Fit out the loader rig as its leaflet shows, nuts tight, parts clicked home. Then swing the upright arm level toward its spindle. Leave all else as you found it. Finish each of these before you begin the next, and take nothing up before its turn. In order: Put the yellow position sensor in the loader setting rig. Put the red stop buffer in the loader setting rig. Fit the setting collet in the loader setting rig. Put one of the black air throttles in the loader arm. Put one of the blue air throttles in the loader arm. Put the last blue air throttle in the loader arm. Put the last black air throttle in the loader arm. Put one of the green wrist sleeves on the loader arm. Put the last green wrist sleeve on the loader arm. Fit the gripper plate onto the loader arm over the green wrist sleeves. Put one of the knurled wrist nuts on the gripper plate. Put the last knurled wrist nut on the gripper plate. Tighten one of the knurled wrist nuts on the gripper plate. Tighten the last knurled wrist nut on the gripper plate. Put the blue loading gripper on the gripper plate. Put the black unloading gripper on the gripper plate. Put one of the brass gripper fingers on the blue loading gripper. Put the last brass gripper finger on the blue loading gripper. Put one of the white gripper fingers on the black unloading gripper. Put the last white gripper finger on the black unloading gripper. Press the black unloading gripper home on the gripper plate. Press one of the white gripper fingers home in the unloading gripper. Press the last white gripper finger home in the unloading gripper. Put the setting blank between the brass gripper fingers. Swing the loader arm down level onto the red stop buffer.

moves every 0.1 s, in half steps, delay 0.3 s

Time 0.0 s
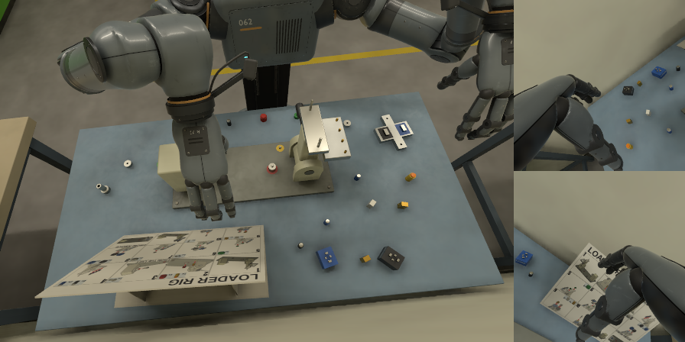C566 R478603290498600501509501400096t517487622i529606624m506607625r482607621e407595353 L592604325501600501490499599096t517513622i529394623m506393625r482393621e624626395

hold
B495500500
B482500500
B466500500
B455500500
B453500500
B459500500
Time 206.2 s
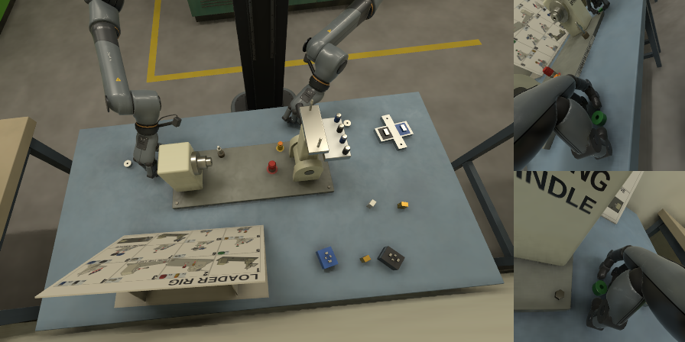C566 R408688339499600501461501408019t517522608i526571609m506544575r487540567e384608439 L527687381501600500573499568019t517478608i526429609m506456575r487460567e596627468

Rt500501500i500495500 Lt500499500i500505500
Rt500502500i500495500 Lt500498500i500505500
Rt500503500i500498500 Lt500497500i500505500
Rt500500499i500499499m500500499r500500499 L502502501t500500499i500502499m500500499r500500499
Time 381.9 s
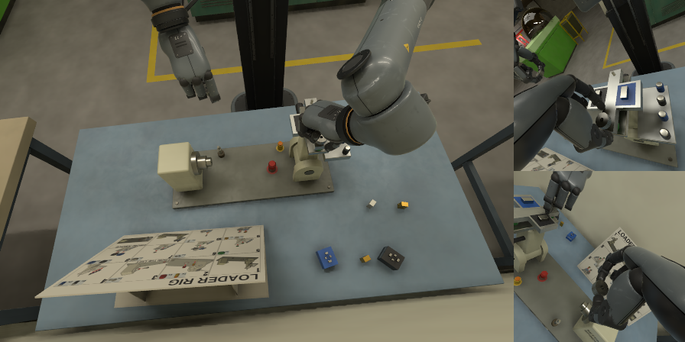C566 R466607343498600500534501406009t517528608i525563609m506545564r486543556e398521418 L527618319499600499565500424023t517480624i526425625m506456572r487460565e564569381

L501500498498454499500
L505500499500432500500i500503501
L505498499499416502500i500502500e603522538
L503498499499410502500
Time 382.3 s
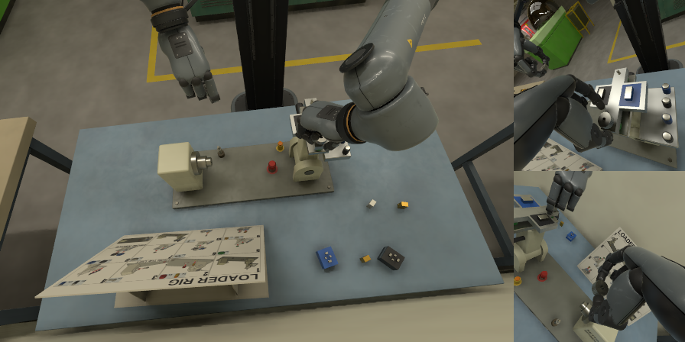C566 R466608343498600500534501406009t517528608i525563609m506545564r486543556e398521418 L526617318501600498578498437021t517479624i526426625m506456574r487460567e571571383

L502500501499410502500
L502500501498410503500e583506553
L502498501498410503500
L502498501499408502500
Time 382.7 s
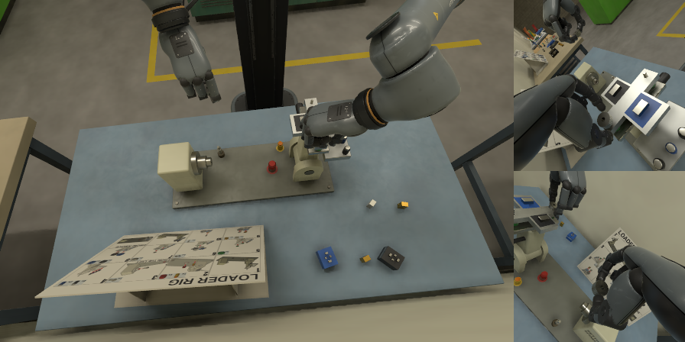C566 R467607343498600500535501406009t517528608i525563609m506545564r486543556e398521418 L528617318503600499600497497020t517479624i526428625m506456574r487460567e592575392

L503500502499410502500
L502500501499410502500
L501502503499410502500
L501500503497410501500
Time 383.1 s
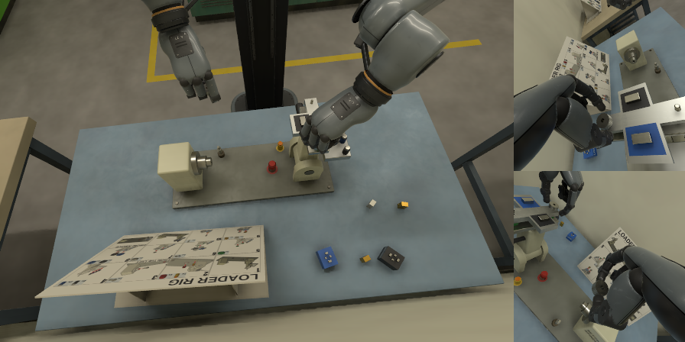C566 R467607343498600500535501406009t517528608i525563609m506545564r486543556e398520418 L529617318502600500580498561020t517479624i526428625m506456574r487460567e604574401

L501500503497410501500
L501500503498410499500e474514478
L499500502498416499500
L498500499498434499500
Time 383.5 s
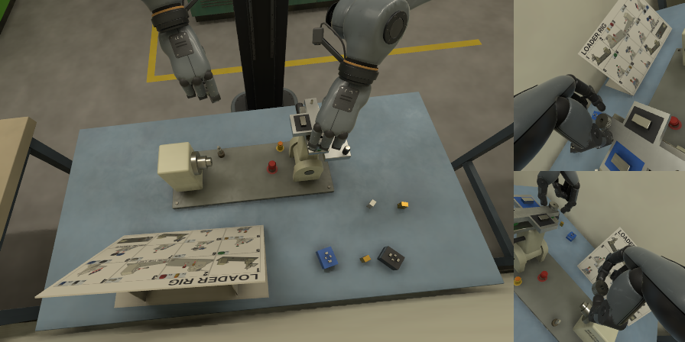C566 R467607343498600500534501406009t517528608i525563609m506545564r486543556e398520418 L529617319501600501525499597020t517479624i526428625m506456574r487460567e605576402

L500500500499454497500
L502500501501478498500
hold
hold
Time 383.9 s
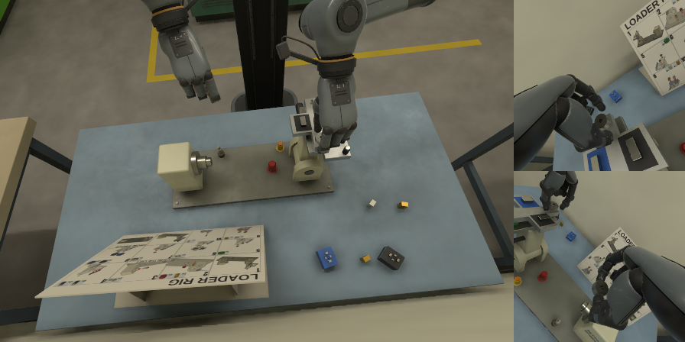C566 R466608343498600500534501406009t517528608i525563609m506545564r486543556e398521418 L529617319501600500475500597020t517479624i526428625m506456574r487460567e598578397

hold
Lt500496500i500504500
Lt500495500
Lt500495500i500504500
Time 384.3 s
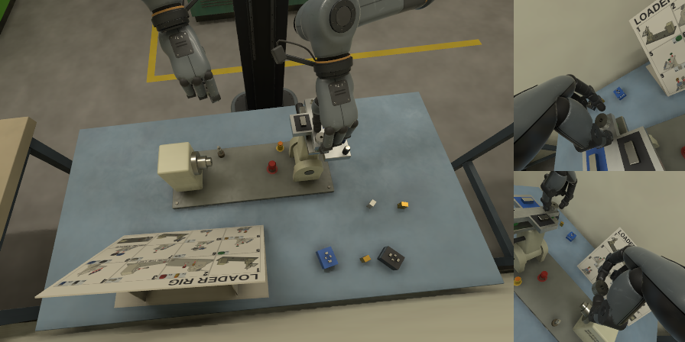C566 R467607343498600500535501406009t517528608i525563609m506545564r486543556e398521418 L530617319501600501473500596020t517479624i526428625m506456574r487460567e597579396

L500498500t500495500i500504500
Lt500496500i500504500
Lt500501500i500504500
L500500500i500504500
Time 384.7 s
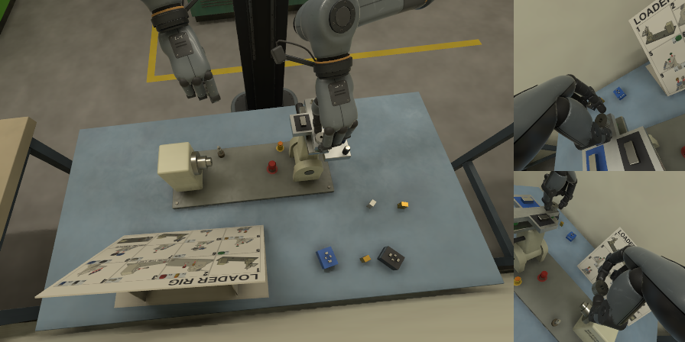C566 R466608343498600500535501406009t517528608i525563609m506545564r486543556e398521418 L529617319501600501473500596013t517474624i525433625m506456574r487460567e597579396

Li500505500
Lt500494499i500503499
Lt500492498i500504498m500500497r500500497
L499502502
Li500505499m500500497r500500497
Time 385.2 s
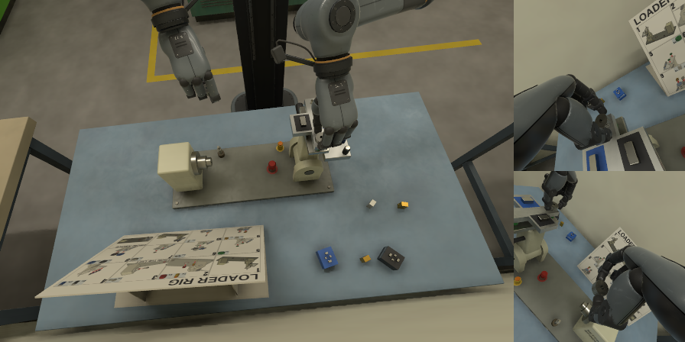C566 R466608343498600500534501406009t517528608i525563609m506545564r486543556e398521418 L529617319501600501473500596011t517474624i525438625m506456574r487460567e597579396

Lt501494499m500500497r500500497
L503502499m500500497r500500497
Lm500500497
Lt501493499m500500497r500499498
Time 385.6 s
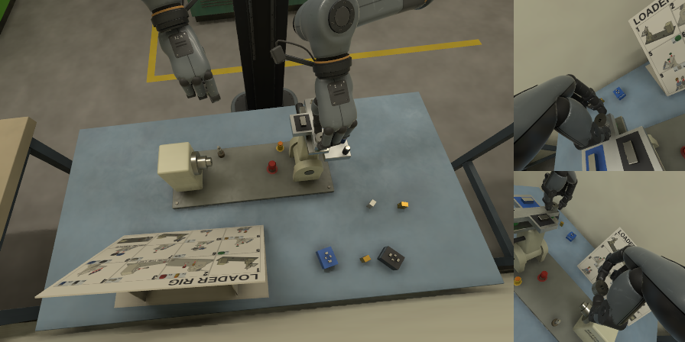C566 R466607343498600500534500406009t517528608i525563609m506545564r486543556e398521418 L529617319501600501473500596009t516472623i525437625m506456571r487460563e597579396

Lt501492499i499506498
Lt501491498i499508497m500499498r500499498
Lt501490498i499509497m500499498r500499498
Lt501489497i499510497m500499498r500499498
L500502500500504500500t502487497i499511497m500500498r500499498
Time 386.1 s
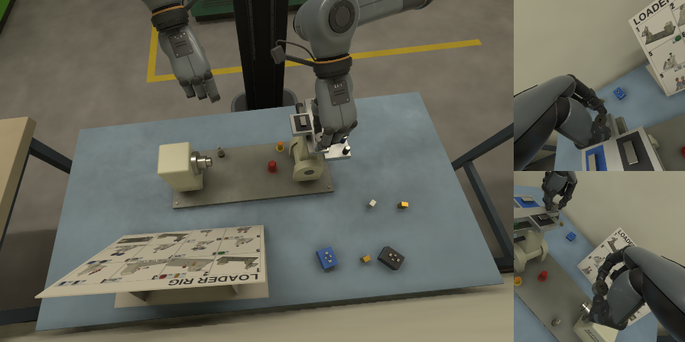C566 R466607343498600500534500406009t517528608i525563609m506545564r486543556e398521418 L529617319501600501473500596009t517472624i525438625m506456566r487459560e597579396

L500500500500518500500
L501500498500534500500t502488497
L501502498500550500500i499511496
L501502498500560500500
L502500497500564500500
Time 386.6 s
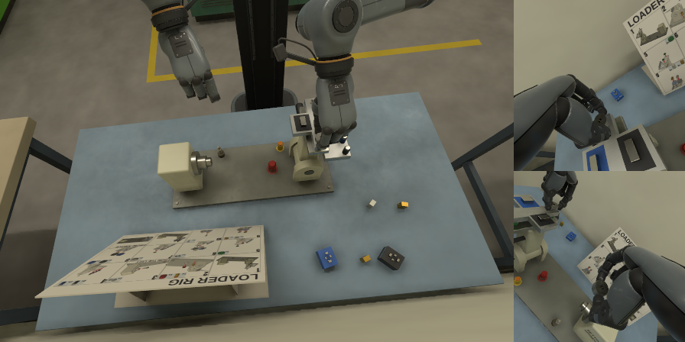C566 R466607343498600500535500406009t517528608i525563609m506545564r486543556e398521418 L529617319501600501486499599009t517472624i525438625m506455564r486458557e599578398

L502500497500566500500
L500500496500566500500
L500500496500566500500
L500500496499566502500
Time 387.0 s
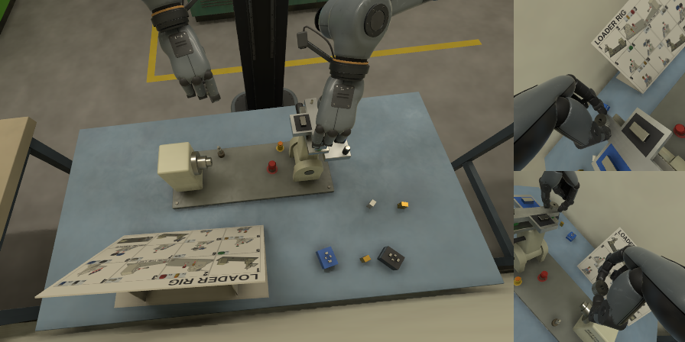C566 R466607343498600500535500406009t517528608i525563609m506545564r486543556e398521418 L529618319502600500532499595009t517472624i525439624m506455564r486458557e605576402

L500500496499566502500
L499500495500566500500
L499500495500566500500
L499500495502566501500
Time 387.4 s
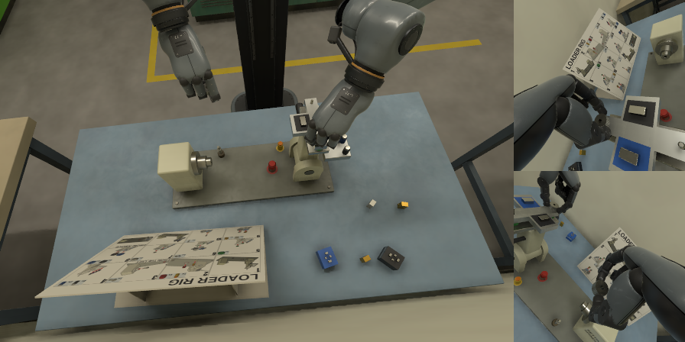C566 R466607343498600500535500406009t517528608i525563609m506545564r486543556e398521418 L529618318502600499573499569009t517472624i525439624m506455564r486458557e605574402

L497500494500568500500
L497500494500566500500
L496500495500566500500t500486497i499509497
L496500495500566500500
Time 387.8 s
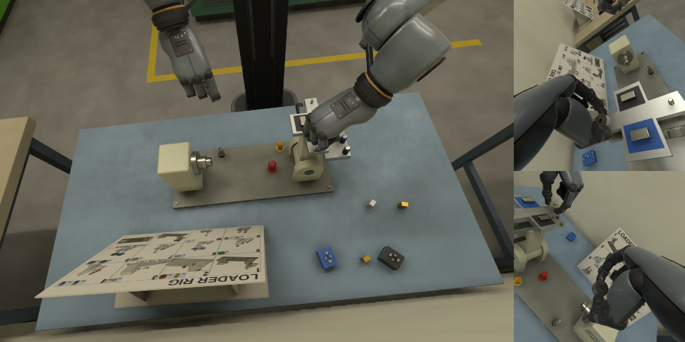C566 R467607344498600500535500406009t517528608i525563609m506545564r486543556e398521418 L528618318502600499597498526009t518473624i525439624m506455564r486458557e599575397

L496498495500566500500
L494500494500566500500
L493500496500568500500
L492500498500568500500
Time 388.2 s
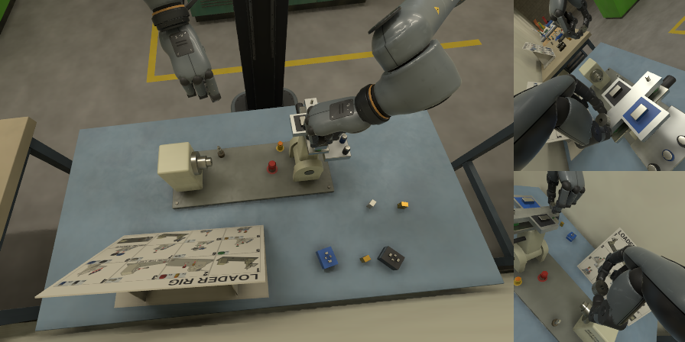C566 R467607344498600500535500406009t517528608i525563609m506545564r486543556e398520418 L528617319501600498597499478009t518472624i525438625m506455564r486458557e587575389

L490500497501562498500t499488497
L490500497501548498500
L492500498498534499500
hold
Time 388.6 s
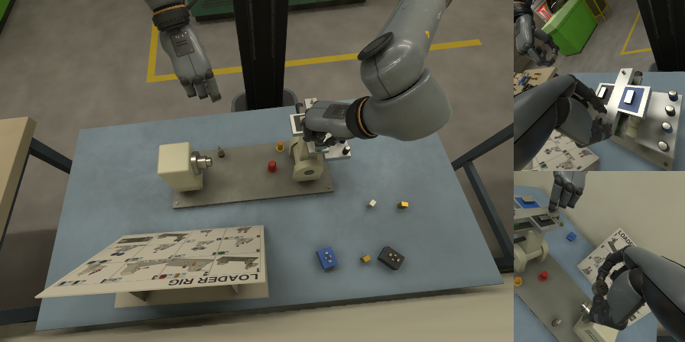C566 R467607343498600500535500406009t517528608i525563609m506545564r486543556e398520418 L528618319500600498579499439009t518471624i525437625m506455564r486458557e575572384

hold
L494498499500502500500t499490497i499509497
L497498501t500496499i500504499
Lt501500500i500499500
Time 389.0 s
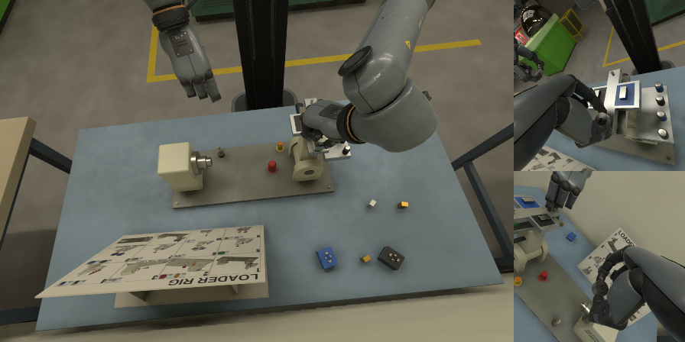C566 R467607343498600500535500406009t517528608i525563609m506545564r486543556e398521418 L528618319500600498566499425009t518471624i525437625m506455564r486458557e565570382

L496498500500496500500t501501500i500499500
L496498500500480500500t500502500i500498500
L498500499500458500500t499502500i500498500
L503500499500432500500t499504500i500496500m500500501
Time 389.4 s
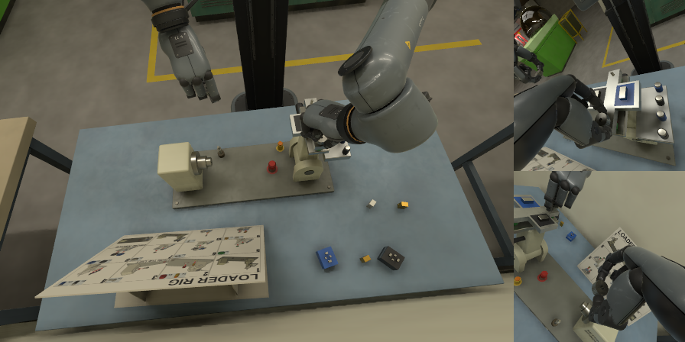C566 R466608343498600500534501406009t517528608i525563609m506545564r486543556e398521418 L527617319500600499566499425011t518473624i525436625m506455564r486458557e566570382

L504498500499412502500t499506499i500494500m500501505r500501505e609526540
R503498502 L504498500499402502500t499505499i500494500m500500506r500502506
L504500500499400502500t499502500m500500506r500502507
R500498500 L502498501499400502500m500500506r500501505
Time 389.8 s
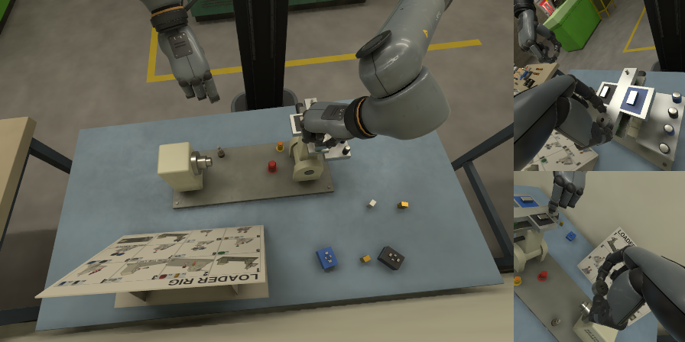C566 R466608343498600500534501406009t517528608i525563609m506545564r486543556e398521418 L527617318502600499589498455016t518477624i525433625m506455564r486458557e576573385

L500500500499402502500t500499500
R497500501 L500500500496402502500m500500503r500500502
L499500502497402501500
L501500503499402502500
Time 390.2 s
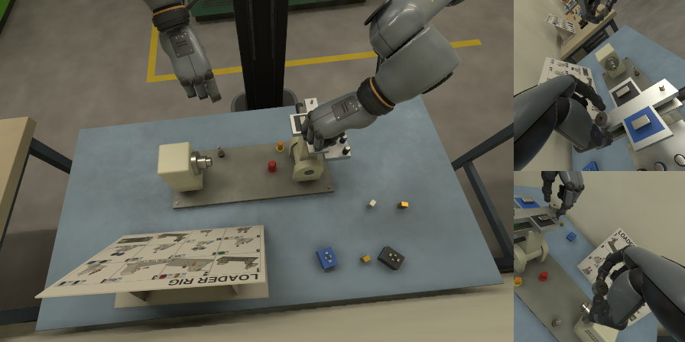C566 R467607343498600500535501406009t517528608i525563609m506545564r486543556e398521418 L529617318503600500596498527021t517480624i526428625m506456573r487460565e597577396

R500500500 L501500503497402501500
L500500500497402501500e489510491
L500500500497402501500
L500498500498402499500
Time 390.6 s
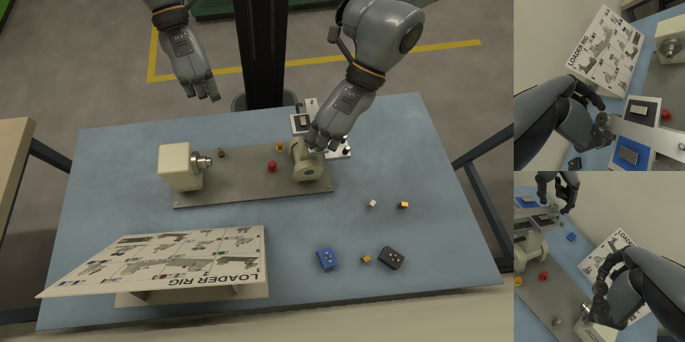C566 R467607343498600500535501406009t517528608i525563609m506545564r486543556e398521418 L530618319502600501545498589021t517479623i526428625m506456575r487460566e606577403

L499498502498404499500
L499498502499420497500
L499500502499444497500
L500498500499470497500
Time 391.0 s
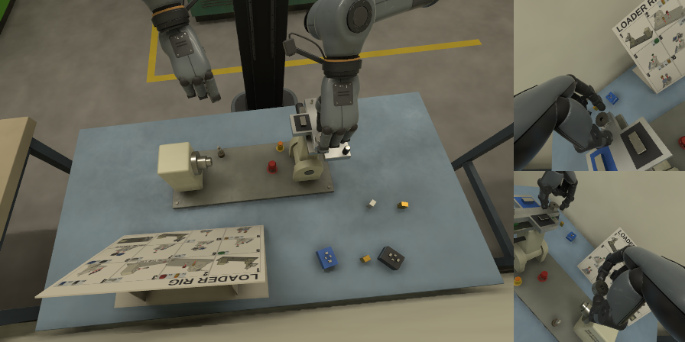C566 R467607343498600500534501406009t517528608i525563609m506545564r486543556e398521419 L530617319500600501474499597021t517479623i526428625m506456575r487460567e598581397

hold
L502500501501498498500
hold
Lt500498500i500502500
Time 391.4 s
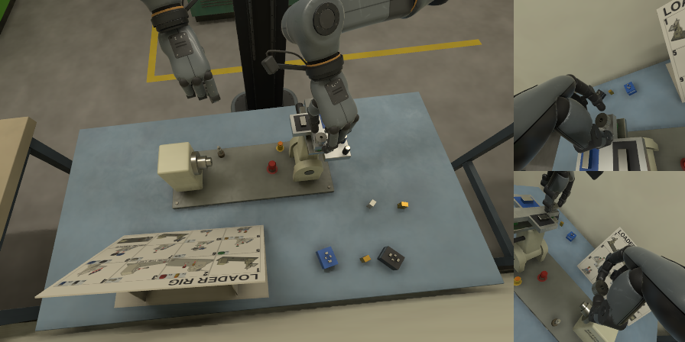C566 R466607343498600500534501406009t517528608i525563609m506545564r486543556e398521419 L530617320500600500450500586021t517479623i526428625m506456575r487460567e592582393

Lt500496500i500505500
Lt500496500
Lt500496500i500505500
Lt500496500i500505500
Li500505500
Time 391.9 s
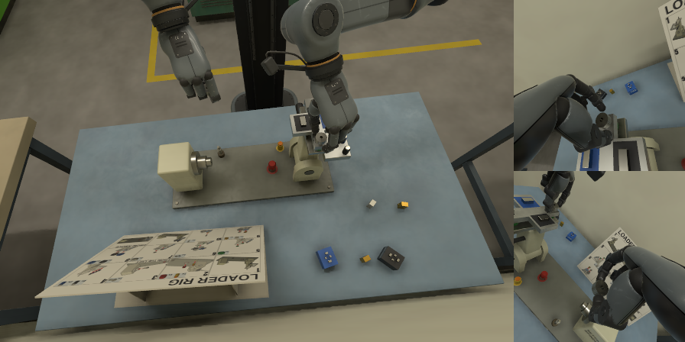C566 R466607343498600500535501406009t517528608i525563609m506545564r486543556e398521419 L530617320501600501449500586017t517477623i526431625m506456575r487460567e591582393

Lt500496500i500505500
Lt500499499i500502499
Lt501494499i500506498m500500498r500500499
Lt501490497i499510496m500500497r500500497
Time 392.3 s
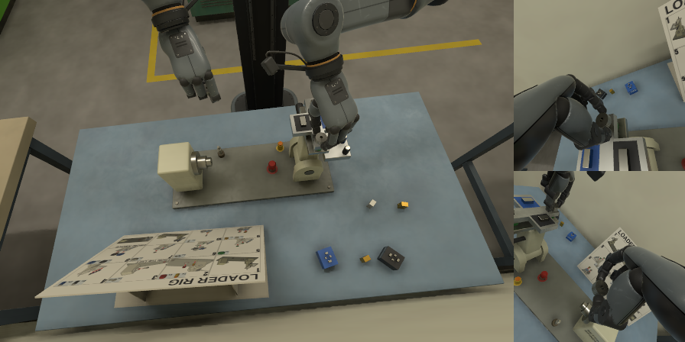C566 R467607343498600500535501406009t517528608i525563609m506545564r486543556e398521419 L530617320501600501449500586011t517473624i525436625m506456575r487460567e591582393

L500500500500504500500t501489497i499511496m500500497e504492500
L500498500500518500500i499511497m500500497r500500497
L500498500500538500500t502489498m500500497r500500497
L501498498500560500500m500500497r500500497
L501498498500578500500m500500497r500500497
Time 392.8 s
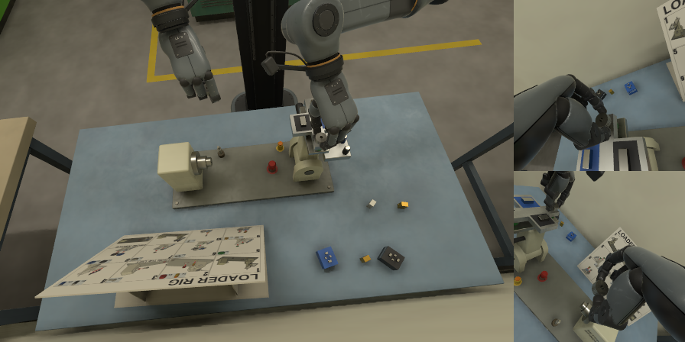C566 R466608343498600500535501406009t517528608i525563609m506545564r486543556e398521419 L530618320501600501452500588009t516472623i525437624m506456572r487460564e592582393

L501500498500586500500e548482537
L498500499502588501500m500500497r500499497
L498500499502588501500
L500500500501588503500m500500497
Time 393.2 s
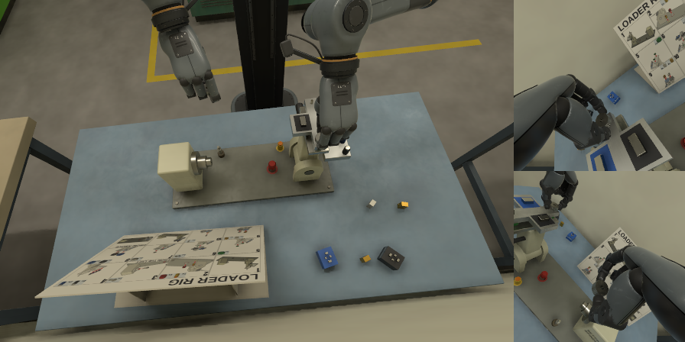C566 R467607343498600500534500406009t517528608i525563609m506545564r486543556e398521418 L530617319502600500506500600009t517472623i525437625m506456567r487460560e602579400

L498500499501588503500m500499498r500499499
L498500499500588500500
L498498499500588500500
L498500499502588501500
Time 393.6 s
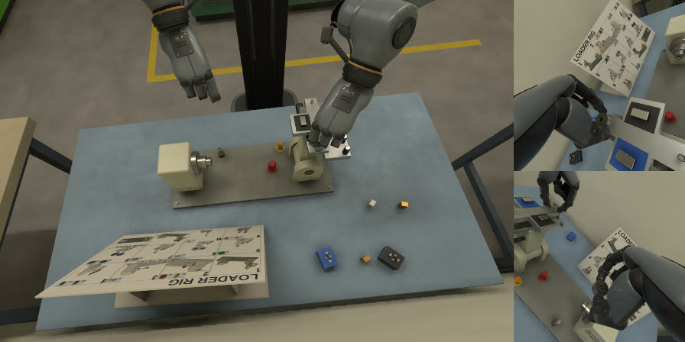C566 R467607343498600500534501406009t517528608i525563609m506545564r486543556e398520418 L529617318502600500566499575009t516472623i525437625m506455564r487459557e606575403

L497500501502588501500
L497500501503588499500
L497500501503588499500
L496500502501588498500
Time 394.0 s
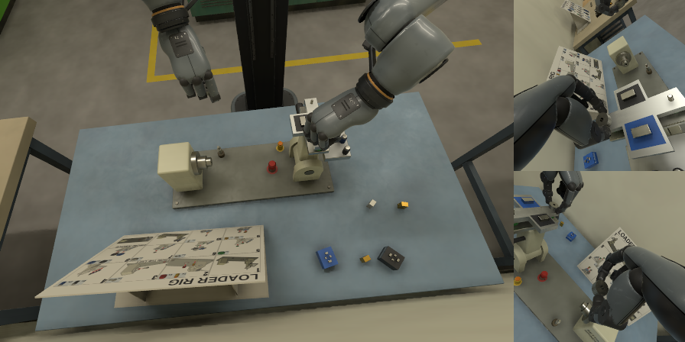C566 R467607343498600500534500406009t517528608i525563609m506545564r486543556e398520418 L528617318501600498598499519009t517472623i525437625m506455564r487458557e598575396

L498500503501588498500
L498500503501586498500
L498500503502572497500
L498500503502552497500
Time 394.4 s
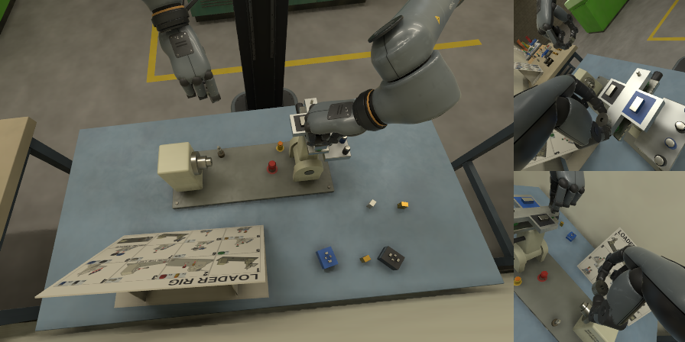C566 R467607343498600500534500406009t517528608i525563609m506545564r486543556e398520418 L528617318500600497589499455009t517472623i525437625m506455564r487458557e581574386

L500500504501528498500
hold
hold
hold
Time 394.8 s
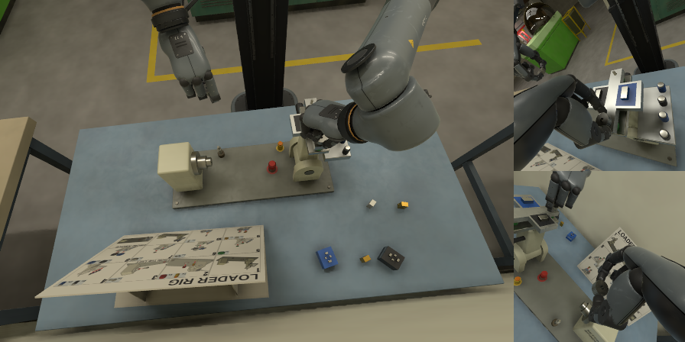C566 R466608343498600500535501406009t517528608i525563609m506545564r486543556e398520418 L527617319499600498565499424009t517472624i525438625m506455564r487458557e566570382

L500500500501500498500t501492498i499508497r500499499
L502500501t501497499i500503499r500499500
Lt500501500i500499500r500501500
L502500501500498500500t500501500r500501501
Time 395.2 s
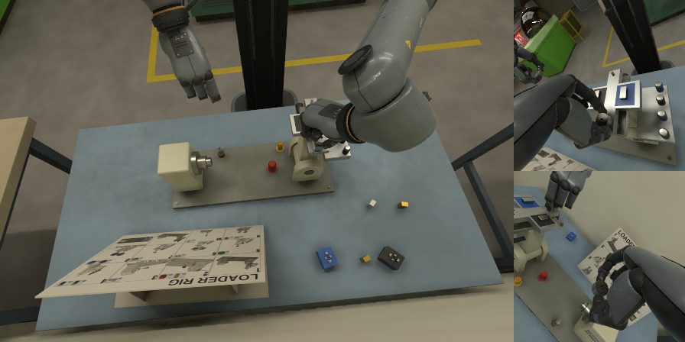C566 R467607343498600500535501406009t517528608i525563609m506545564r486543556e398520418 L527617319500600498565499424009t516472624i525438625m506455564r487458557e566570382

L502500501500480500500t500502500i500498500
L501500498500458500500t500502500i500498500e558510515
L503500499500432500500t501505500i501494500m500500502r500500501
L503498499499410502500t501505500i501492500m500501505r500501505
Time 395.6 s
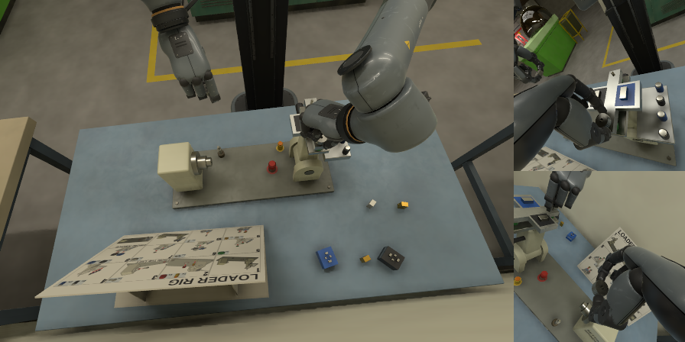C566 R466608343498600500534501406009t517528608i525563609m506545564r486543556e398520418 L527617319500600498569498428012t516474624i525436625m506455564r487458557e568571382

L503498499499402502500i501492500m500502507r500502506
L504500500499402502500t500501500m500501507r500501506e597508556
L503500499499400502500i500499500m500500506r500500504
L500498500498400503500i500501500r500500503
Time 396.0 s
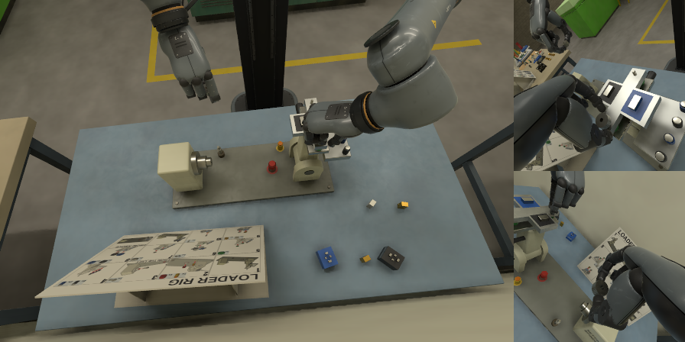C566 R467607343498600500535501406009t517528608i525563609m506545564r486543556e398521419 L528617318502600499598498480021t517479624i526428625m506456568r487460562e588575390

L502500501498404503500
L502500501497406501500i500501500m500500501
L501500503497406501500
L499500502497406501500
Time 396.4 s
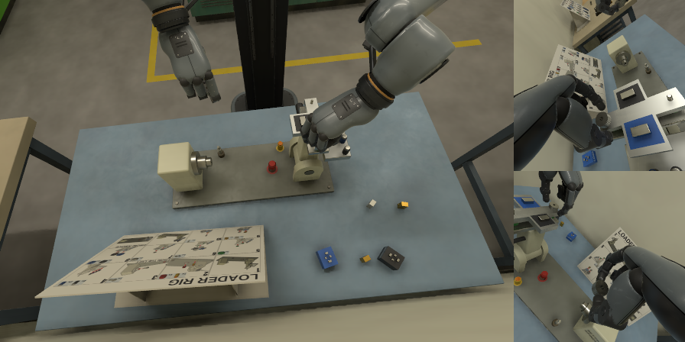C566 R467607343498600500535501406009t517528608i525563609m506545564r486543556e398521418 L529617318502600500586498551021t517479624i526427625m506456574r487460566e604574401

L500500500497404501500
L500498500497402501500
L502498501497400501500e462514469
L501500503498402499500
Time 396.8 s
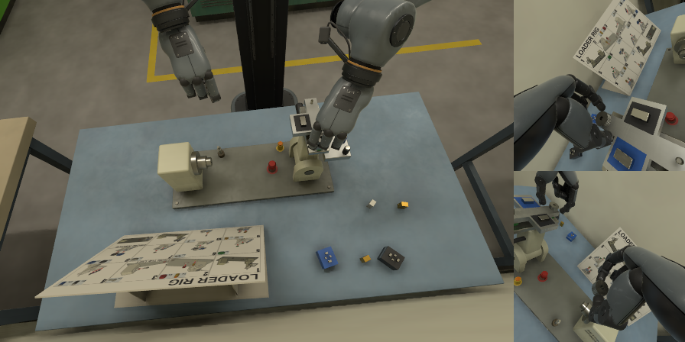C566 R467607343498600500534501406009t517528608i525563609m506545564r486543556e398521418 L530618319502600501532499595021t517479624i526428625m506456575r487460566e605575403

L499498502499418497500
L499500502499438497500
L500500500501464498500
hold
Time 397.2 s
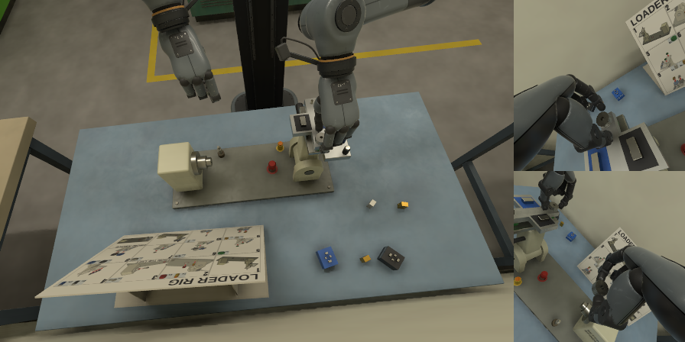C566 R467607343498600500534501406009t517528608i525563609m506545564r486543556e398520418 L530618320500600500470500595021t517479624i526428625m506456575r487460566e599578398

L502498501498498499500
hold
hold
Lt500498500i500501500
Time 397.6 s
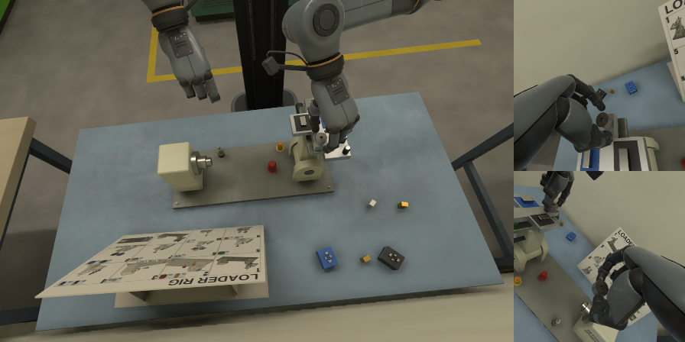C566 R467607343498600500535501406009t517528608i525563609m506545564r486543556e398520418 L530617320500600500449500586021t517479624i526428625m506456575r487460566e593580393

Lt500495500i499504500
hold
Lt500495500i499504500
Lt500496500i499504500
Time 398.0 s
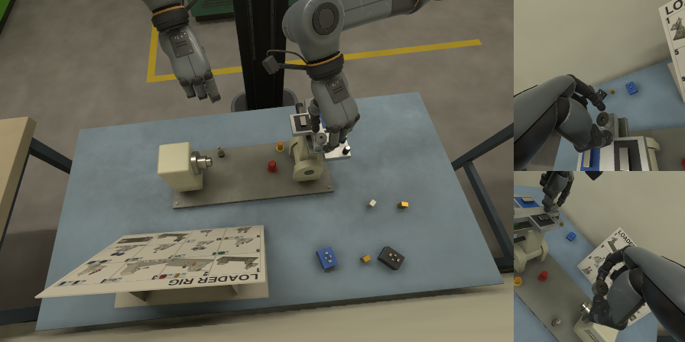C566 R466607343498600500535501406009t517528608i525563609m506545564r486543556e398520418 L530617320501600500449500586018t517477624i526429625m506456575r487460566e593580394

L500500500t500496500i499504500
Lt500501500i499504500
Lt500499500i500501500
Lt501494499i500504499m500500499
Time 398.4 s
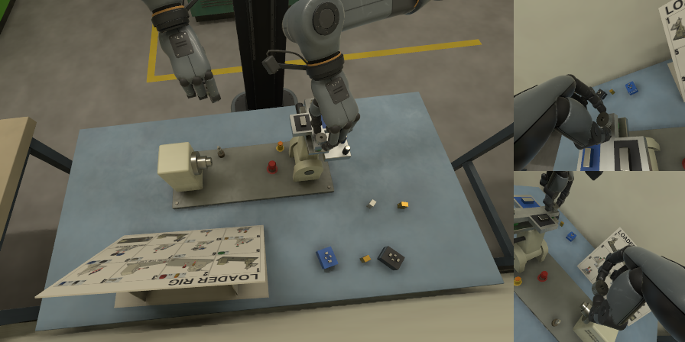C566 R467607343498600500534501406009t517528608i525563609m506545564r486543556e398520418 L530617320501600500449500586011t517473624i525435625m506456575r487460566e593580394

Lt501489497i499508497m500500497r500500497
Lt501487497i499510497
L500500500500514500500i499510497m500500497r500500497e511490504
L501500498500534500500i499511497m500500497r500500497
L501500498502556501500t503489497m500500497r500500497
L501500498502576501500m500500497r500500497
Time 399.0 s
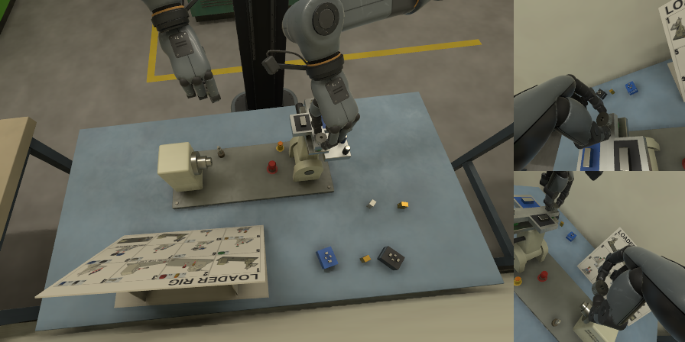C566 R466607343498600500534501406009t517528608i525563609m506545564r486543556e398520418 L530618320501600500451500587008t516471623i525436625m506456572r487460564e594579394

L499500497500586500500m500500497r500500497
L499500497500588500500e539480529
L498500499500588500500m500500497r500499498
L497500498500588500500
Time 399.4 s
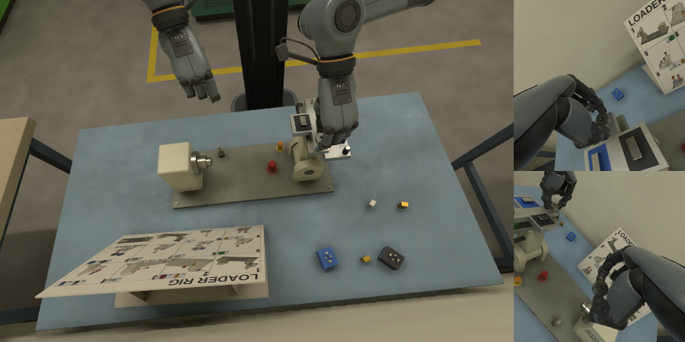C566 R467607343498600500535500406009t517528608i525563609m506545564r486543556e398521418 L530618319501600501495499600008t516471623i525436625m506456568r487460560e603577400

L498500499502588501500
L498500499502586501500m500499498r500499499
L497500501502588501500
L497500501500590500500
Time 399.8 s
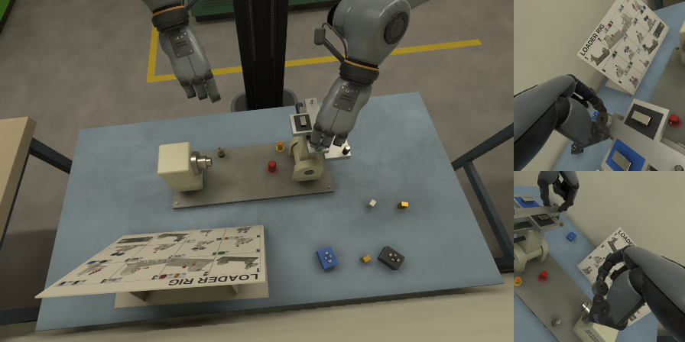C566 R467607343498600500535501406009t517528608i525563609m506545564r486543556e398521419 L530618318503600500550499586008t516471623i525436625m506456565r487459558e606573403

L497500501500590500500
L496500502500590500500
L496500502501588498500
L498500503501588498500
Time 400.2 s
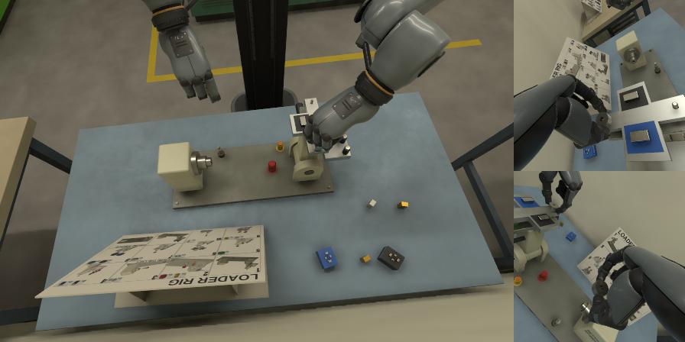C566 R467607343498600500534500406009t517528608i525563609m506545564r486543556e398521419 L529618318502600499595499530009t516471623i525436625m506455563r487458557e599574397

L498500503501588498500
L498498503501586498500e398474457
L498498503501572498500
L500498504499554497500
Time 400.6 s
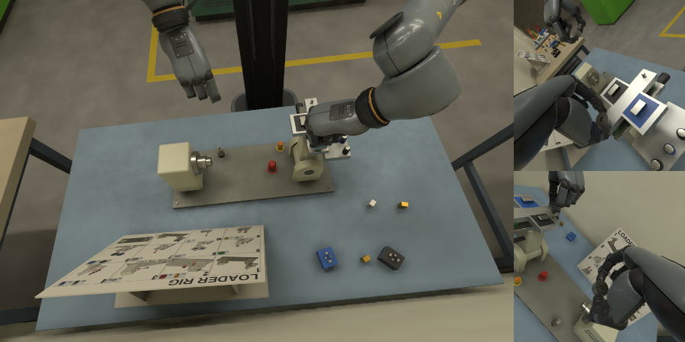C566 R467608343498600500534501406009t517528608i525563609m506545564r486543556e398521419 L528618318500600498594499465007t516469623i525438624m506455563r487458557e581573386

L501498503499532497500
hold
Lt502488497r500499499
hold
